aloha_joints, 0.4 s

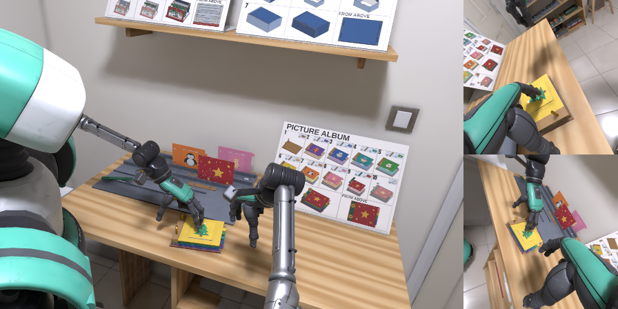R joints 75 27 -59 94 87 -79 -27, 481 19 168, -1 -2 -100, 6 100 -2, 86, tips 16 -4 124, 24 97 126, 6 97 125, -10 41 66, -21 39 60. L joints 15 91 -26 134 70 -41 19, 386 230 60, -6 -5 -100, -85 53 3, 96, tips 15 12 123, 24 -106 124, 6 -107 125, -10 -40 66, -22 -39 60. Torso joints 241. Base. Camera 147 -502 679, 42 78 -45, 89 -44 8
[0.254, 1.581, -0.459, 2.341, 1.217, -0.710, 0.337, 1.00, 0.015, 0.012, 0.123, 0.024, -0.106, 0.124, 0.006, -0.107, 0.125, -0.010, -0.040, 0.066, -0.022, -0.039, 0.060, 1.306, 0.472, -1.029, 1.644, 1.523, -1.373, -0.474, 0.89, 0.016, -0.004, 0.124, 0.024, 0.097, 0.126, 0.006, 0.097, 0.125, -0.010, 0.041, 0.066, -0.021, 0.039, 0.060, 0.241, 0.000, 0.000, 0.000]

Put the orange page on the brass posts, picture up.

[0.274, 1.749, -0.501, 2.309, 1.223, -0.541, 0.515, 0.76, 0.015, -0.005, 0.124, 0.024, -0.088, 0.126, 0.006, -0.094, 0.125, -0.010, -0.040, 0.066, -0.021, -0.039, 0.060, 1.306, 0.472, -1.029, 1.644, 1.523, -1.373, -0.474, 0.89, 0.016, -0.004, 0.124, 0.024, 0.097, 0.126, 0.006, 0.098, 0.125, -0.010, 0.041, 0.066, -0.021, 0.039, 0.060, 0.241, 0.000, 0.000, 0.000]
